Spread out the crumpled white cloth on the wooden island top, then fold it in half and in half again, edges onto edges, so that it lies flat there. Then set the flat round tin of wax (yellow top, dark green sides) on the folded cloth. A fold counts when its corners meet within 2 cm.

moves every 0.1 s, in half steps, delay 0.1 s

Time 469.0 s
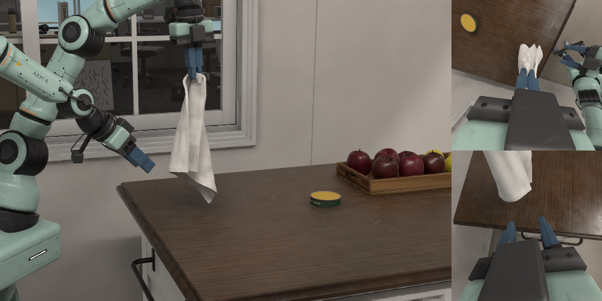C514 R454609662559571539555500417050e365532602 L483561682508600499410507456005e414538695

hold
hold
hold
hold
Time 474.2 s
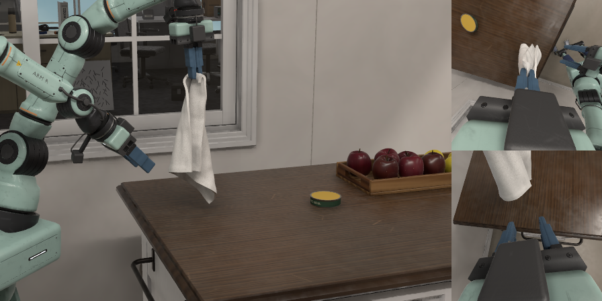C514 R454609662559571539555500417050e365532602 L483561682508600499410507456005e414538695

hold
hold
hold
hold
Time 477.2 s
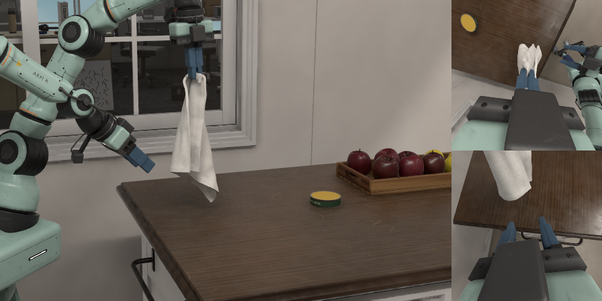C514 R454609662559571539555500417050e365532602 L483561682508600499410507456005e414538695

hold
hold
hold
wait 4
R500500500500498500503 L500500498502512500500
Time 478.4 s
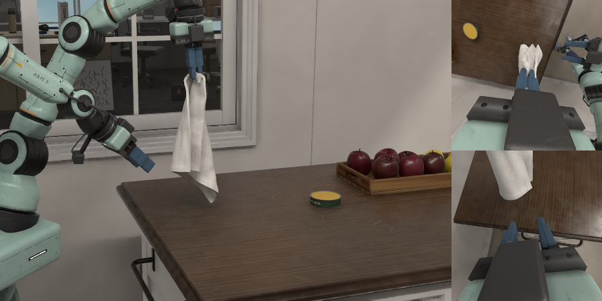C514 R454609662558570542558500419041e367533599 L484561681509600499404508474005e415538694

R509502508503484496495 L504500487509574497500
R512502510503484496500 L504500487509578497500
R517502509503484496500 L504500489509580497500
R522504512503484496500 L506500489509580497500
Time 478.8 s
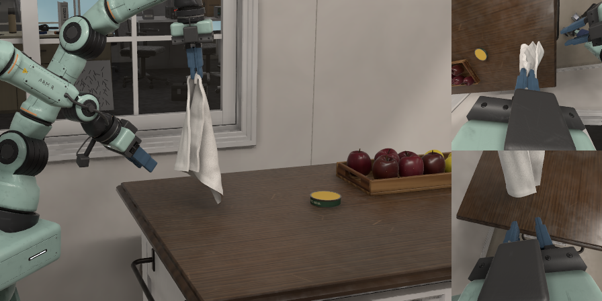C514 R457609664555568548566500425036e371536595 L485561678510599501403510523005e415538694

R526504513505484497500 L504500489509580497500
R530506515505484497500 L504500489509580497500
R532508516505484497500 L504500489509580497500
R532508518503484496500 L504500489508576499500
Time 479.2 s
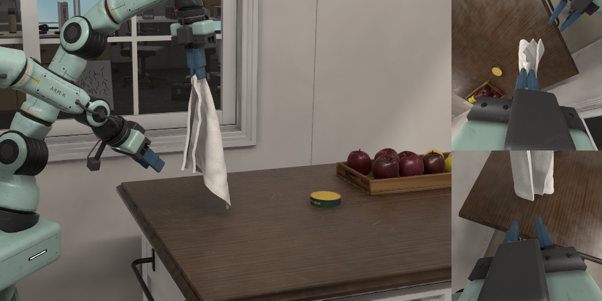C514 R461610666552567554572500431036e379541590 L485561677511599500420509559005e415538694

R530508515503486496500 L504500489508570499500
R524506512503488496500 L504500490506556499500
R517504507 L501500492504542499500
R510502504502496498500 L501500494502526498500
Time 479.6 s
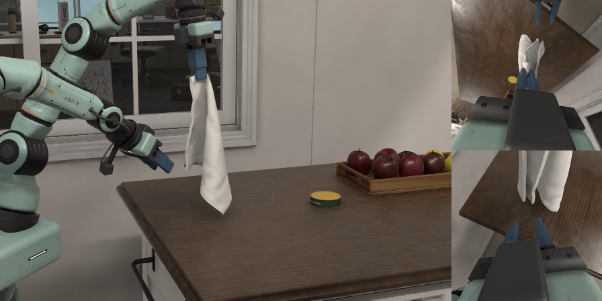C514 R465611668549565558577500436036e385546587 L486561675512599500445506583005e416539693

L498500498
hold
R502500500
hold
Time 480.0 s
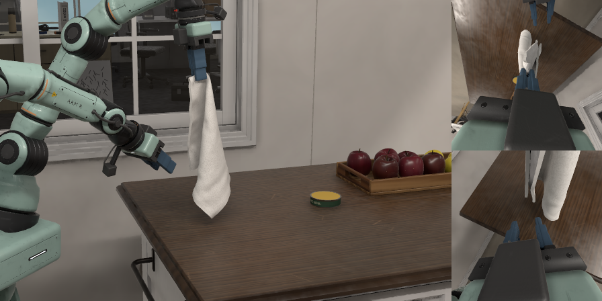C514 R466611669548564559577500437036e386546587 L486561675512599500450506586005e416539693

hold
hold
hold
hold
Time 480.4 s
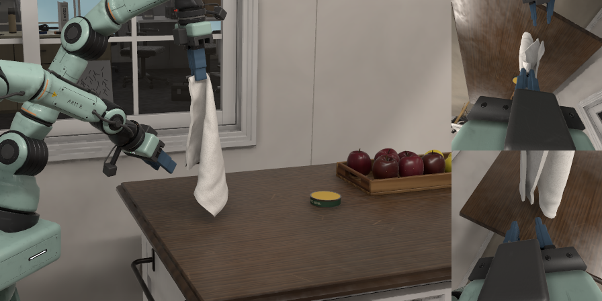C514 R466611669548564559577500437036e386547587 L486561675512599500450506586005e416539693

hold
hold
hold
hold
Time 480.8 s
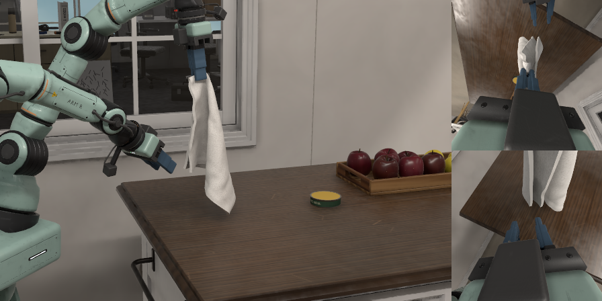C514 R466611669549564559577500437036e386546587 L486561675512599500450506586005e416539693

hold
hold
hold
hold
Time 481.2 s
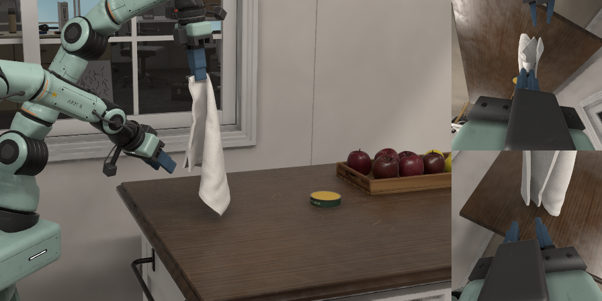C514 R466611669549564559577500437036e386546587 L486561675512599500450506586005e416539693

hold
hold
hold
hold
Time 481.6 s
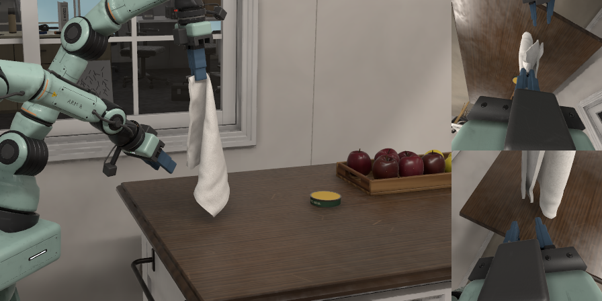C514 R466611669549564559577500437036e386546587 L486561675512599500450506586005e416539693

hold
hold
hold
hold
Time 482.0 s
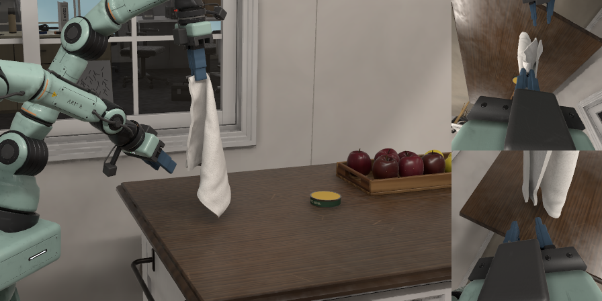C514 R466611669549564559577500437036e386546587 L486561675512599500450506586005e416539693

hold
hold
hold
hold
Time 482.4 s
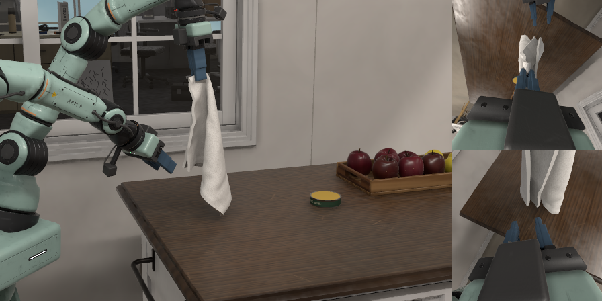C514 R466611669549564559577500437036e386546587 L486561675512599500450506586005e416539693

hold
hold
hold
hold
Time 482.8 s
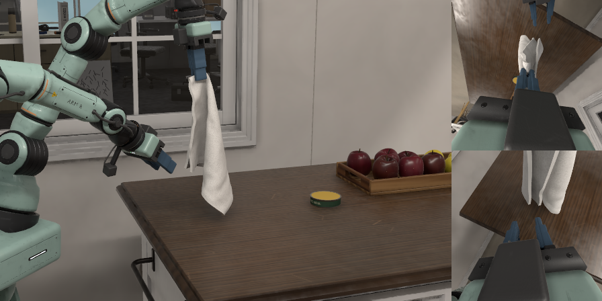C514 R466611669549564559577500437036e386546587 L486561675512599500450506586005e416539693

hold
hold
hold
hold
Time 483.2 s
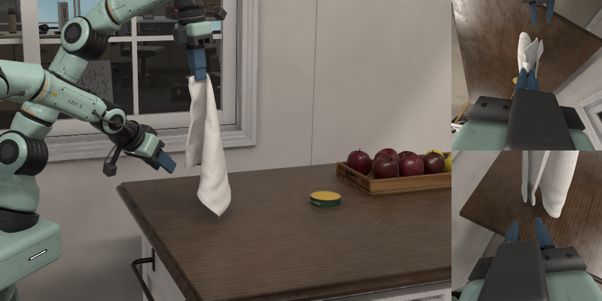C514 R466611669549564559577500437036e386546587 L486561675512599500450506586005e416539693

hold
hold
hold
hold
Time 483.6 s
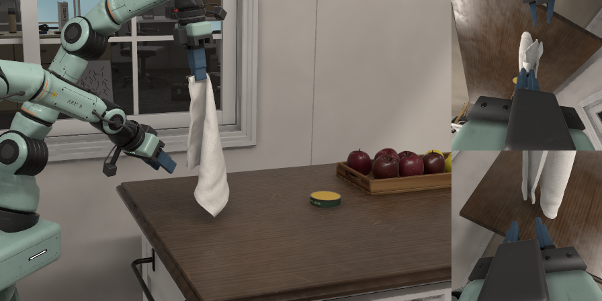C514 R466611669549564559577500437036e386546587 L486561675512599500450506586005e416539693

hold
hold
hold
hold
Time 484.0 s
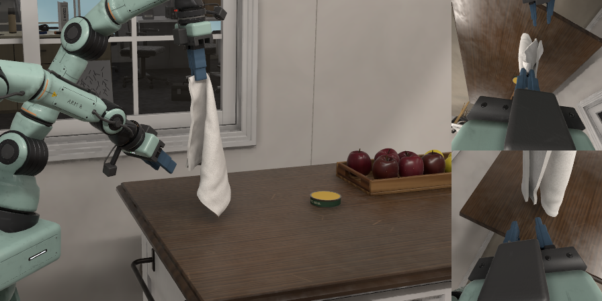C514 R466611669549564559577500437036e386546587 L486561675512599500450506586005e416539693

hold
hold
hold
hold
